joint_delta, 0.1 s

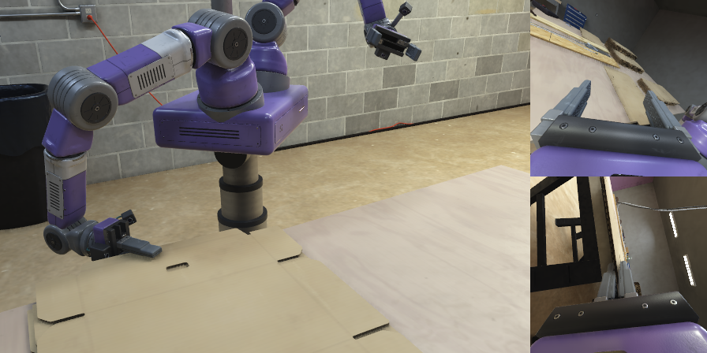R joints 118 81 -7 80 73 105 -94, 2 -482 810, 99 -16 0, 0 0 100, 8. L joints 10 26 -11 132 81 74 39, 392 64 1139, 28 -96 -7, -88 -29 37, 94. Torso joints 300. Camera 455 -1180 1267, -29 89 -35, 95 30 -2

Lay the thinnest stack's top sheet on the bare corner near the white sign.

R502485502522494505483492
